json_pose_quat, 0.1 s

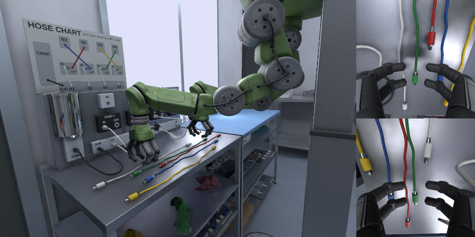R 416 25 886, 0 -3 -100, 100 -1 0, 36, tips 18 -26 131, 18 26 131, -18 26 131, -18 -26 131. L 416 422 887, 0 3 -100, -100 0 0, 36, tips 18 26 131, 18 -26 131, -18 -26 130, -18 26 131. Base. Camera -96 816 1163, 63 -75 -18, -77 -64 -5
{"right": {"position": [0.416, 0.025, 0.886], "rotation": [0.010, 0.710, 0.704, -0.009], "gripper": 0.036, "thumb": [0.018, -0.026, 0.131], "index": [0.018, 0.026, 0.131], "middle": [-0.018, 0.026, 0.131], "ring": [-0.018, -0.026, 0.131]}, "left": {"position": [0.416, 0.422, 0.887], "rotation": [0.010, -0.708, 0.706, 0.010], "gripper": 0.036, "thumb": [0.018, 0.026, 0.131], "index": [0.018, -0.026, 0.131], "middle": [-0.018, -0.026, 0.130], "ring": [-0.018, 0.026, 0.131]}, "base": [0.000, 0.000, 0.000]}

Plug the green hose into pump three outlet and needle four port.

{"right": {"position": [0.417, 0.025, 0.886]}, "left": {"position": [0.417, 0.422, 0.887], "thumb": [0.018, 0.026, 0.130]}}
